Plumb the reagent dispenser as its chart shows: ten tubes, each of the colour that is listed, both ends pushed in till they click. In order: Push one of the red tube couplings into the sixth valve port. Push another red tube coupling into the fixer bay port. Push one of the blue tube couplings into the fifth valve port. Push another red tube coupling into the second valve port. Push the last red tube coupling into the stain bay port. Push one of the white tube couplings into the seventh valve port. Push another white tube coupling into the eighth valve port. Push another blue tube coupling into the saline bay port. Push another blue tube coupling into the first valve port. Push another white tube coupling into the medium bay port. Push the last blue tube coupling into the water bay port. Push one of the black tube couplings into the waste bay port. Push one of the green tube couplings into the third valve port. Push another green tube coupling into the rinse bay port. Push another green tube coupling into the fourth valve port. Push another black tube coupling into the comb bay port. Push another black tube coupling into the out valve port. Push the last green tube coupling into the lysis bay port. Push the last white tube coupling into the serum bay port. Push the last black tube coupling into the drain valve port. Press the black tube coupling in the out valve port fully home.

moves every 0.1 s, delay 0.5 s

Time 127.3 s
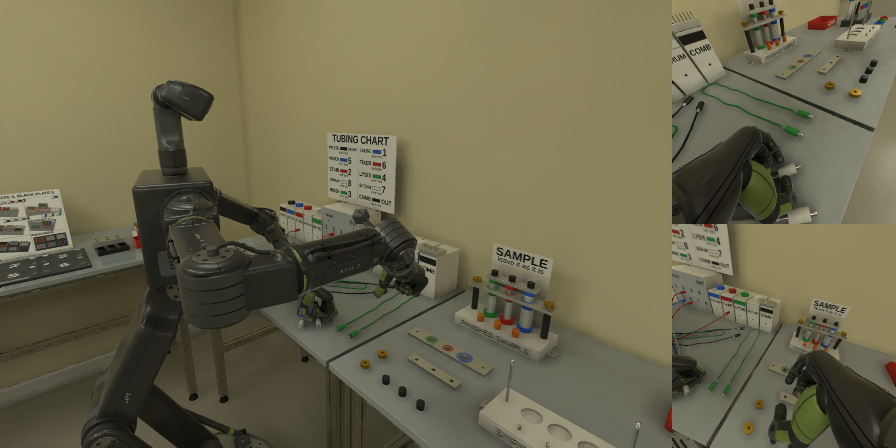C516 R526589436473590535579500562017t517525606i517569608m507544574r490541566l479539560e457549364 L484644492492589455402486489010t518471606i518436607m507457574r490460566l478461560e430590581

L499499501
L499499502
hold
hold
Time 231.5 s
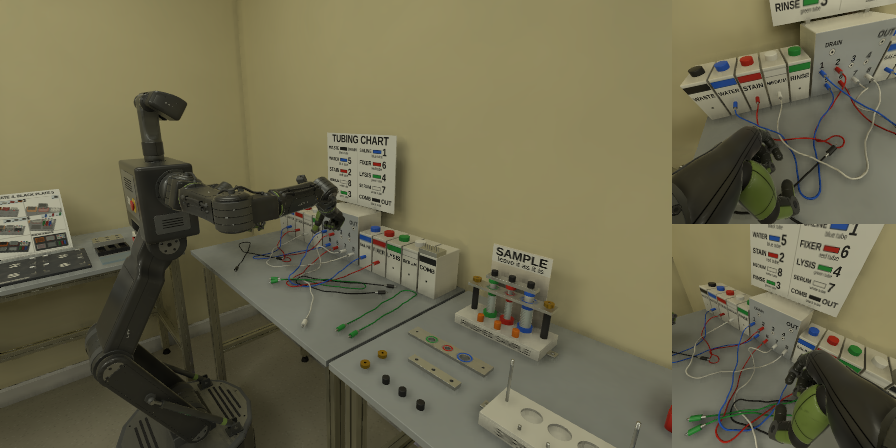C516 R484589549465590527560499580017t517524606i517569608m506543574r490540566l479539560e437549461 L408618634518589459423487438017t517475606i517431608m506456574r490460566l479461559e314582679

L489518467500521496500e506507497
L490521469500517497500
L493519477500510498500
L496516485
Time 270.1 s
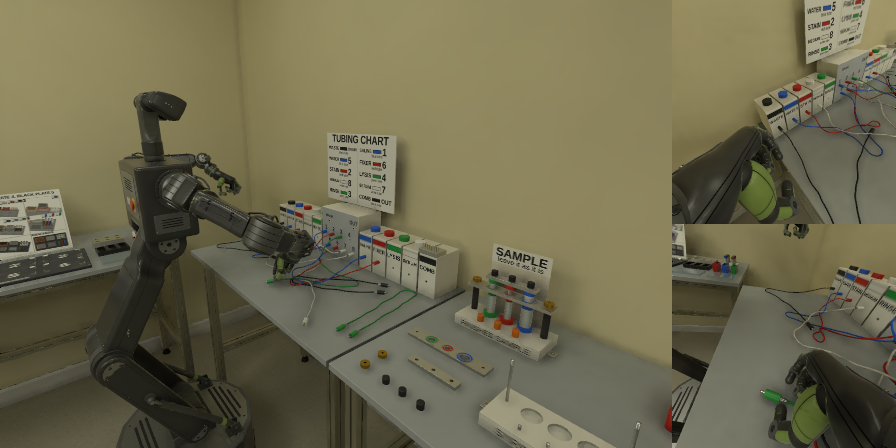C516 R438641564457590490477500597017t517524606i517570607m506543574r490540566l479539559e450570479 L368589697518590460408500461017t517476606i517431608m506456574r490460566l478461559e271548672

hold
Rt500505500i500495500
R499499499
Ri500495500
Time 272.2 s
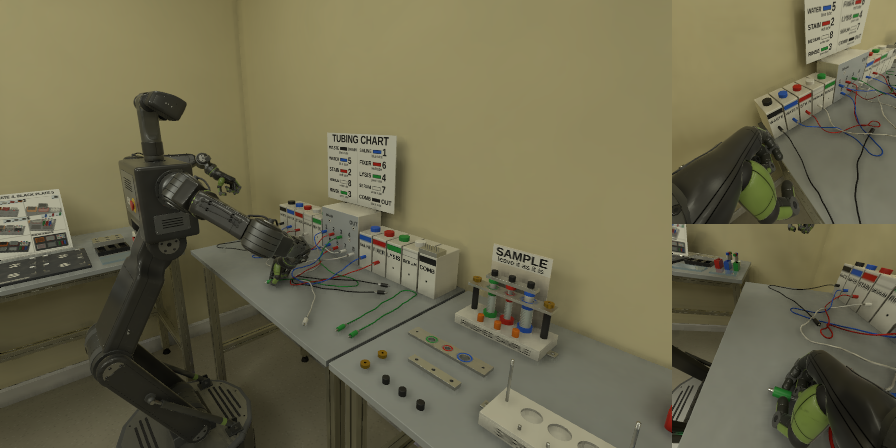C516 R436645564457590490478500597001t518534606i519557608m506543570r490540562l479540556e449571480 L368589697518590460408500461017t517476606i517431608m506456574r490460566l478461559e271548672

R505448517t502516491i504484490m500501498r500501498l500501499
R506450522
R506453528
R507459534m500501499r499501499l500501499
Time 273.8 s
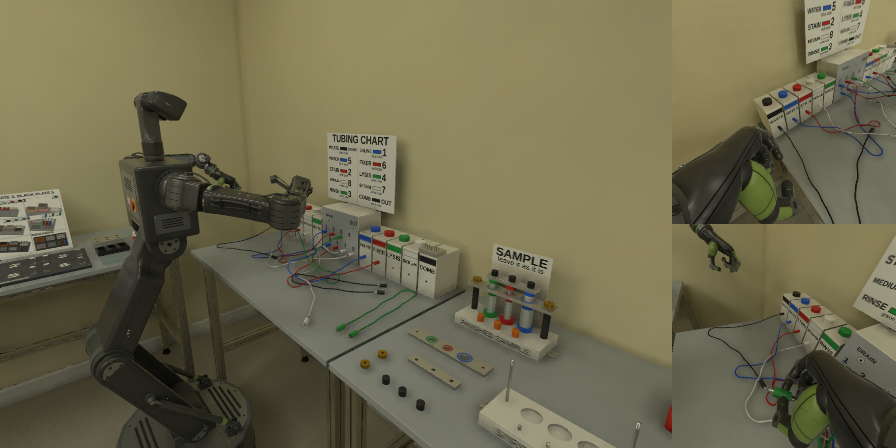C516 R445599605456590505522505597002t517534606i518556608m507545563r490543556l478542551e462560503 L368589697518590460408500461017t517476606i517431608m506456574r490460566l478461559e271547671

R505508516498526501500
R505509515499526502500
R504510514499526502500
R503510514499526502500
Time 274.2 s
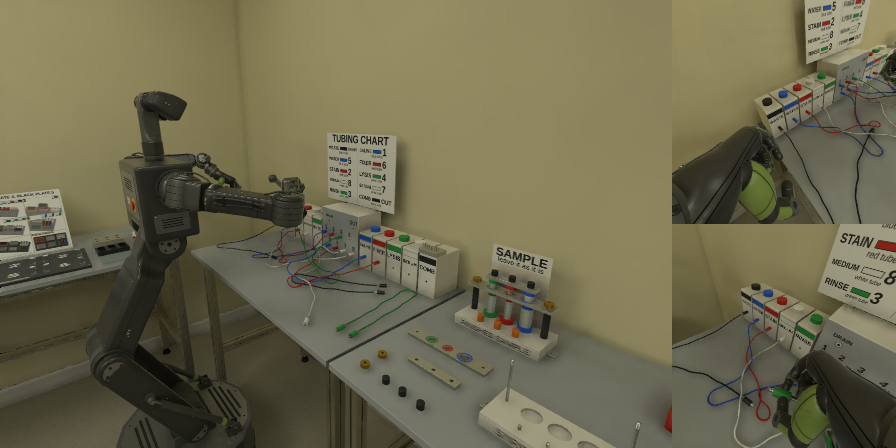C516 R447601614459589518557509582002t517534606i518556608m507545563r490543556l478542551e463560508 L368589697518590460408500461017t517476606i517431608m506456574r490460566l478461559e271547672

R503511514499526502500e498507531
R504512514499525502500
R503512514499525502500
R503513514499526503500
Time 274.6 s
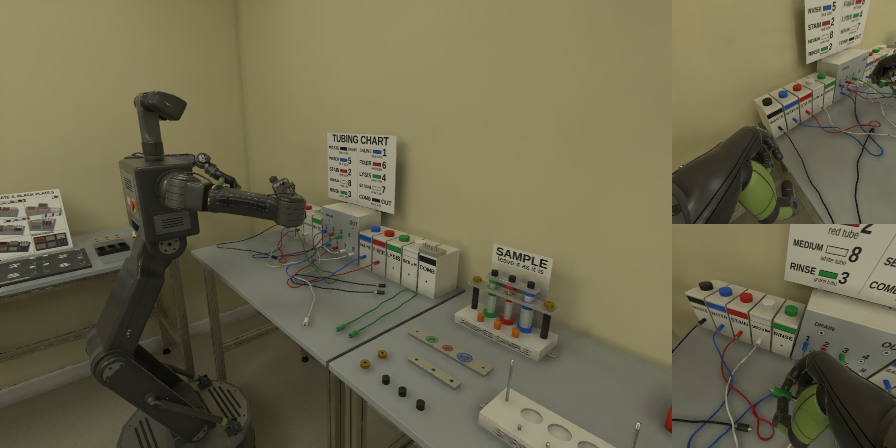C516 R450606622466589531583513554002t517534606i518556608m507545563r490543556l478542551e463563518 L368589697518590460408500461017t517476606i517431608m506456574r490460566l478461559e271547672

R504514514500526503500
R505515514500525502500e489510534
R505515514500525502500e488509533
R505514514500526502500e486510532
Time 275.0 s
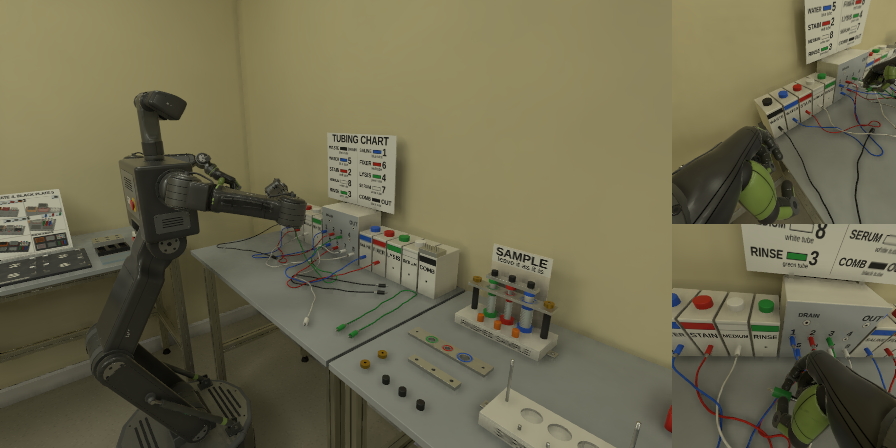C516 R452612630478588541597517514002t517534606i518556608m507545563r490543556l478542551e462567531 L368589697517590460408500461017t517476606i517431608m506456574r490460566l478461559e271547671

R505515514501526502500e483512533
R506515513501525502500e481512531
R506517512501525502500e480510530
R507516513502525502500
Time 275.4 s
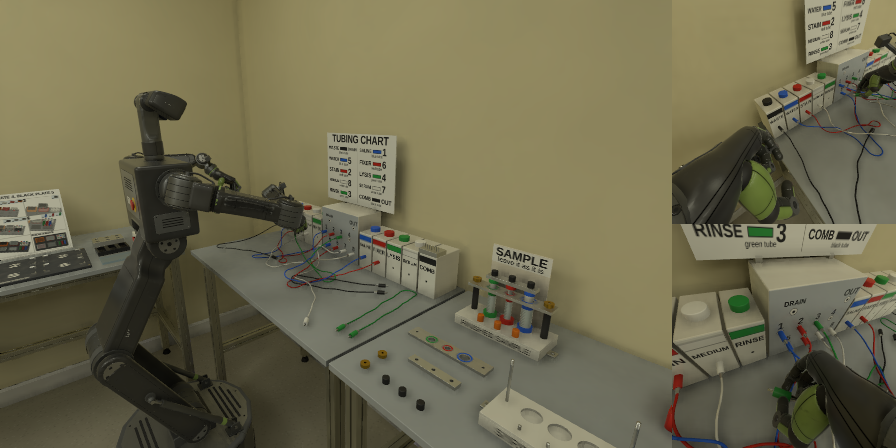C516 R455618636490588547596521481002t517534606i518556608m507545563r490543556l478542551e457572545 L368589697517590460408500461017t517476606i517431608m506456574r490460566l478461559e271547671

R508516513502523502500
R508513511501519501500
R507508507501514500500
R504504503501508500500
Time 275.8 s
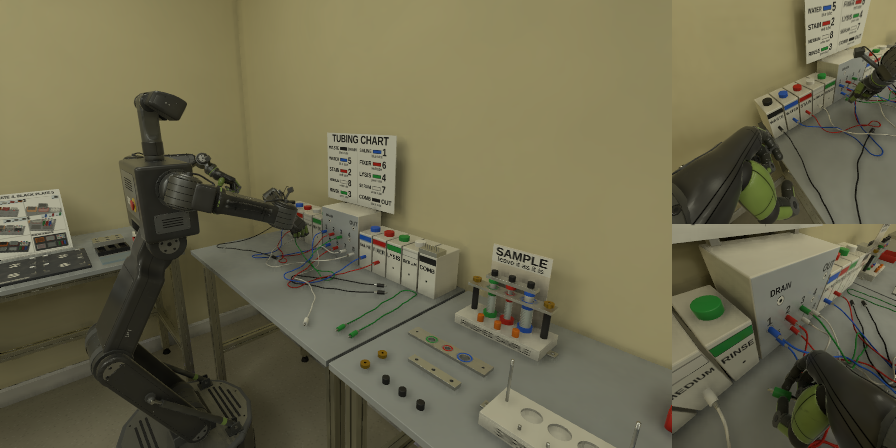C516 R458625643506587548581524447002t517534606i518556608m507545563r490543556l478542551e449577558 L368589697518590460408500461017t517476606i517431608m506456574r490460566l478461559e271547671

R502501500501503500500
hold
hold
hold
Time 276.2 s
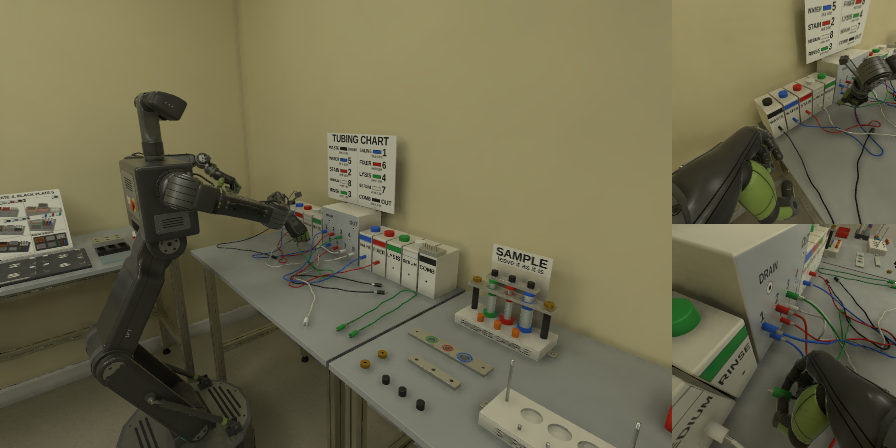C516 R462631648518587546562527426002t517534606i518556608m507545563r490543556l478542551e441579568 L368589697518590460408500461017t517476606i517431608m506456574r490460566l478461559e271547671

hold
hold
hold
hold
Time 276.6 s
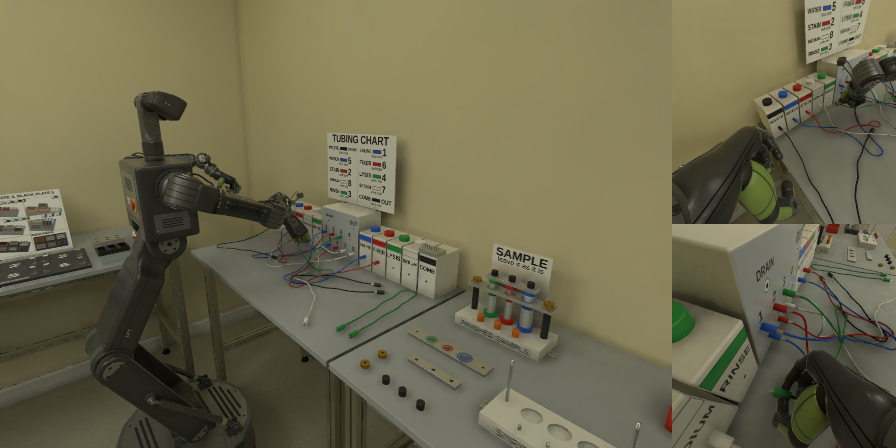C516 R463632648519586547560527425002t517534606i518556608m507545563r490543556l478542551e440579569 L368589697518590460408500461017t517476606i517431608m506456574r490460566l478461559e271547671

hold
hold
R506499502
R512500505
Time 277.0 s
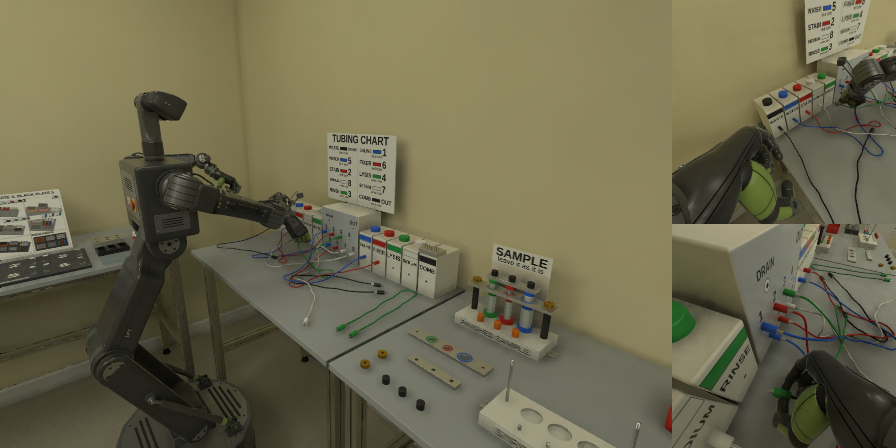C516 R462632648519586547560527425002t517534606i518556608m507545563r490543556l478542551e440579569 L368589697518590460408500461017t517476606i517431608m506456574r490460566l478461559e271547671

R514500506
R513500507e495489511
R511499506e496488510
R508499505e495491510
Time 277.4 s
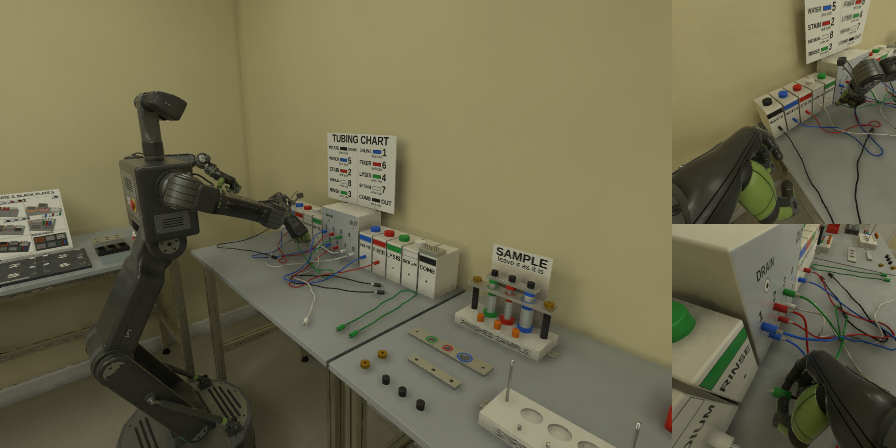C516 R464632649519586547560527425002t517534606i518556608m507545563r490543556l478542551e440579570 L368589697518590460408500461017t517476606i517431608m506456574r490460566l478461559e271547671

R506499503
R505498502
R504498502
R504498502
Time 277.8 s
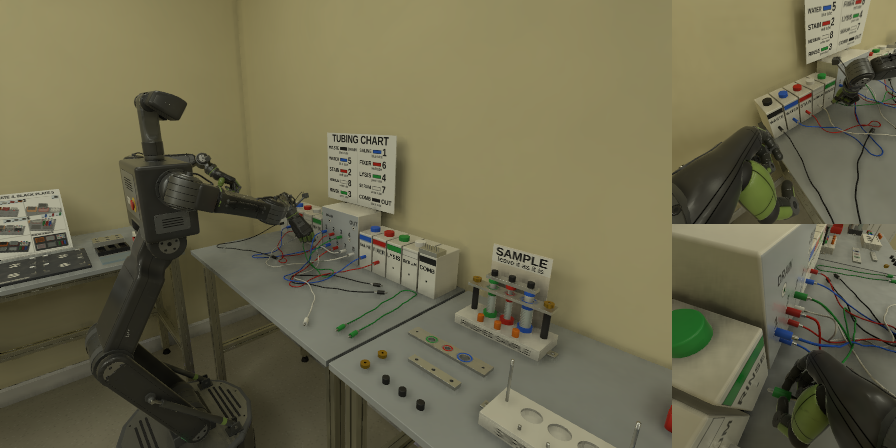C516 R470633652519586547560527425002t517534606i518556608m507545563r490543556l478542551e439576573 L368589697518590460408500461017t517476606i517431608m506456574r490460566l478461559e271547671

R504497502
R503497502
hold
hold
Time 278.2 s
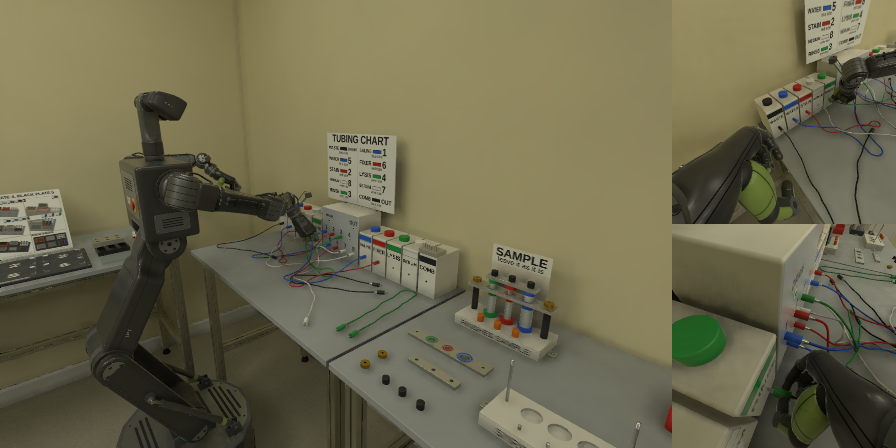C516 R472633654519586547560527425002t517534606i518556608m507545563r490543556l478542551e437574576 L368589697518590460408500461017t517476606i517431608m506456574r490460566l478461559e271547671

R502497502t504516491i504484488
R502496503i504483488
R503496503
R504496504
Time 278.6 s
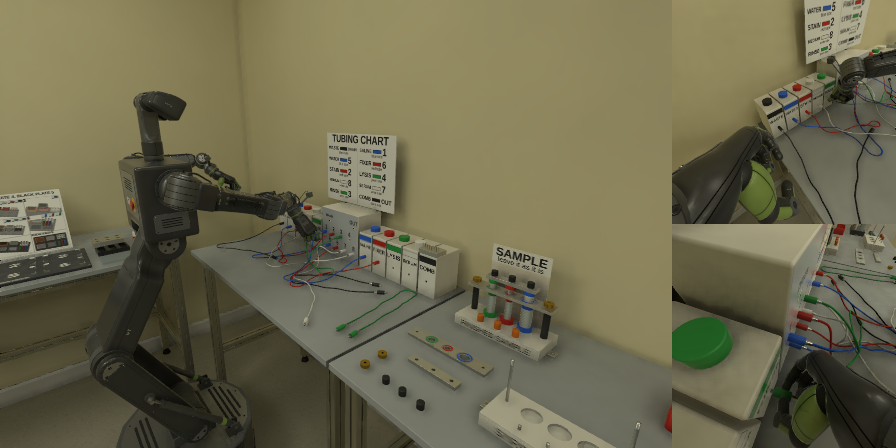C516 R472632654519587546560527425002t516534606i518557609m507545563r490543556l478542551e436574577 L368589697518590460408500461017t517476606i517431608m506456574r490460566l478461559e271548672

R504497504
R503498503
hold
hold
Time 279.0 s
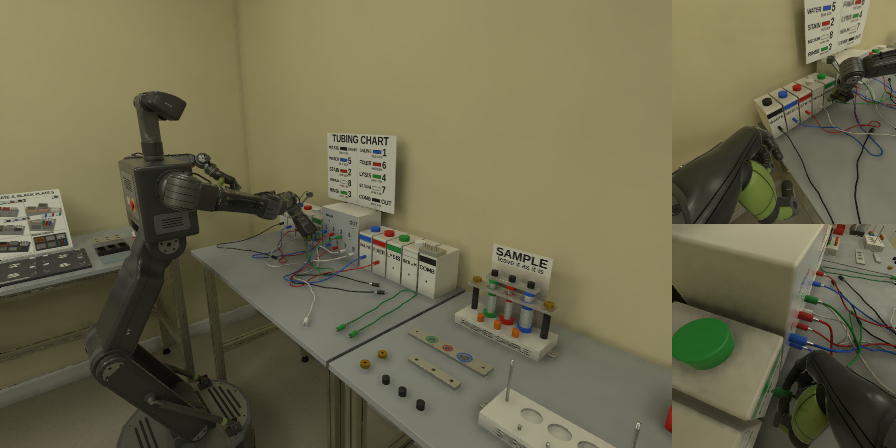C516 R473632655519587546560527425001t516534606i518557608m507545563r490543556l478542551e435573578 L368589697518590460408500461017t517476606i517431608m506456574r490460566l478461559e271548672

R501497500
R500497499
R500497498
R499497498
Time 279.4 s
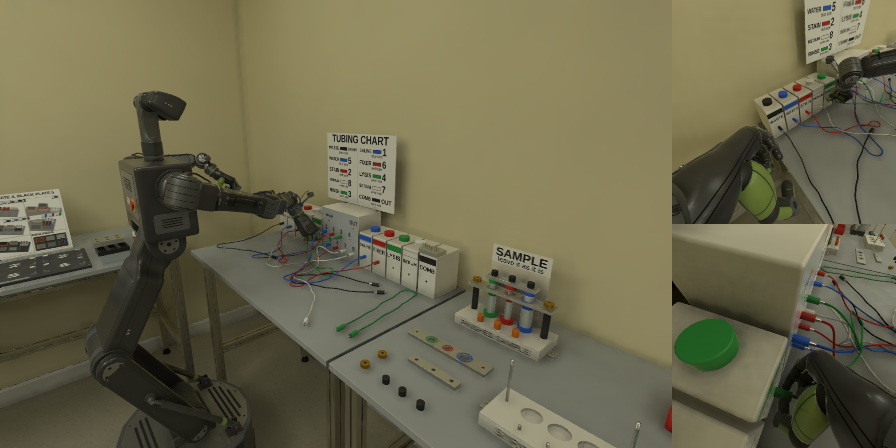C516 R473632656519587546560527425001t516534606i518557608m507545563r490543556l478542551e434573578 L368589697518590460408500461017t517476606i517431608m506456574r490460566l478461559e271548672

R499497498
R499497498
hold
hold
R501498499t502509496i502491495
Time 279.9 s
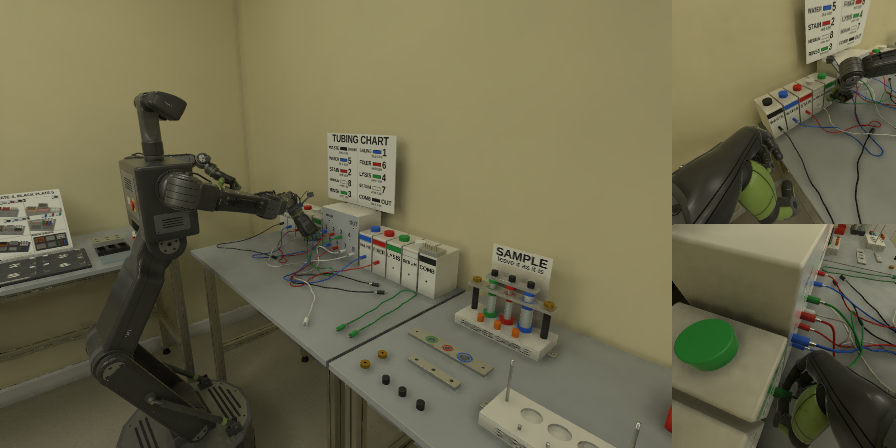C516 R473632655519586547560527425002t517534606i518557608m507545563r490543556l478542551e435573578 L369589697518590460408500461017t517476606i517431608m506456574r490460566l478461559e271547672

R502498500t499500500i500499500
Rt500498500i500502500
R502498500t500495502i499504500
Rt500489500i499511499m500499503r500499502l500499501
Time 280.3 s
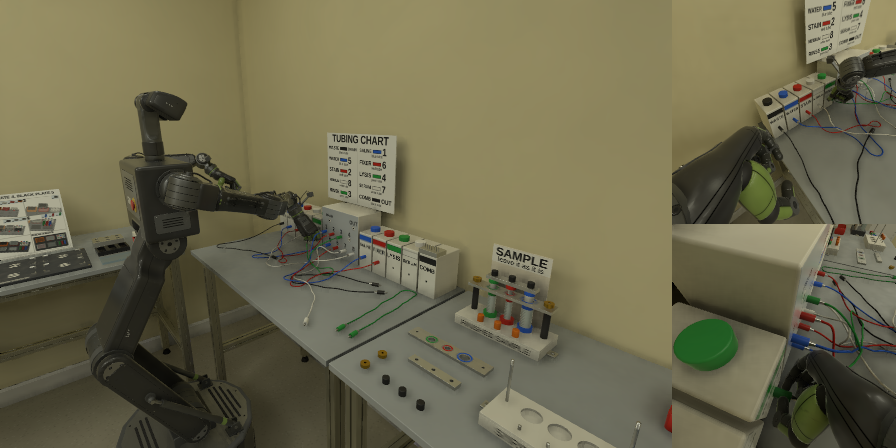C516 R473632655519586547560527425002t517534606i518557608m507545563r490543556l478542551e436573577 L368589697518590460408500461017t517476606i517431608m506456574r490460566l478461559e271547671

R499498499t500491499i498512498m500499507r500497503l500499503
R493492498t500496499i499508499m500498507r500498506l500499503
R486484496i500502500m500500506r500499504l501498506
R478475488500499500500m500500504l501500503
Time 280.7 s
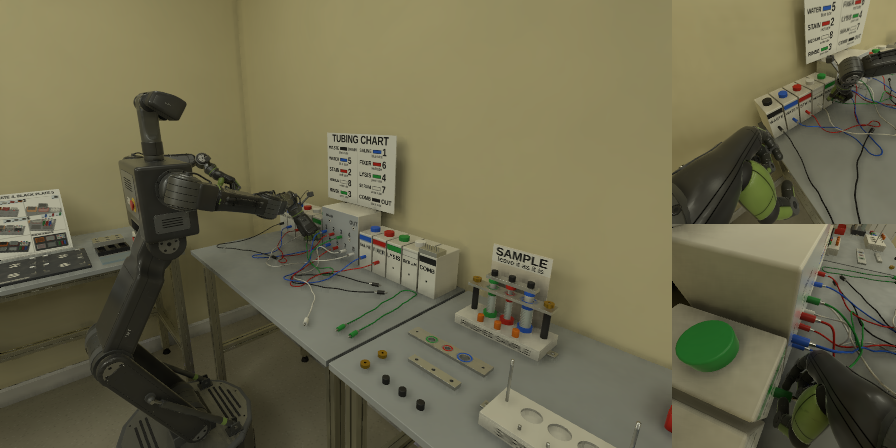C516 R474632656519586547560527425004t516533606i518559609m507545563r490543556l478542551e435573578 L368589697518590460408500461017t517476606i517431608m506456574r490460566l478461559e271547671

R474468480500495500500m500500503r500500502l500500503e524494478
R480471473499487500500r500500502l500500502e530493468
R489479469498480499500m500500501r500500502e531494462
R495485466498476499500r500500502
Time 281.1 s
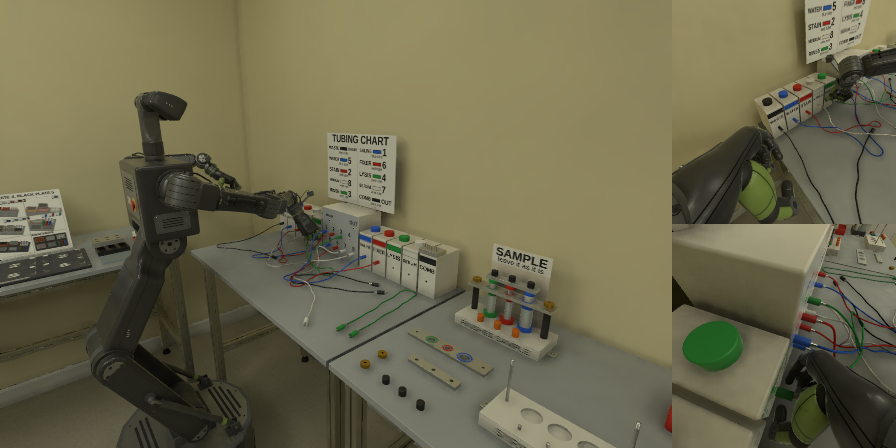C516 R472630656519586547560527425018t517524606i517570607m507543570r490540560l478540554e436572577 L368589697518590460408500461017t517476606i517431608m506456574r490460566l478461559e271547671

R498487466499474499500r500500502l501500501
R500490466499474499500r500500502
R501493466499474498500
R501494467499474498500
